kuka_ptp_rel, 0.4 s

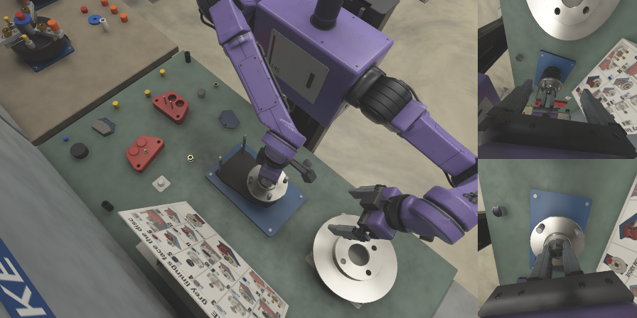R joints 133 -16 62 83 -17 -77 167, 376 158 145, 1 0 -100, 94 34 1, 24. L joints 147 102 63 120 -13 -130 -1, 354 354 254, 9 -46 -88, 98 18 0, 94. Torso joints 705. Base. Camera 676 293 888, -34 -28 -90, -71 70 5

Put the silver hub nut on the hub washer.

R: PTP_REL {A1 0.22, A2 0.19, A3 0.09, A4 0.46, A5 -0.16, A6 0.28, A7 0.10}
R: GRIP(42.9)
L: PTP_REL {A1 0.02, A2 0.16, A3 0.22, A4 0.30, A5 0.15, A6 -0.17, A7 0.32}
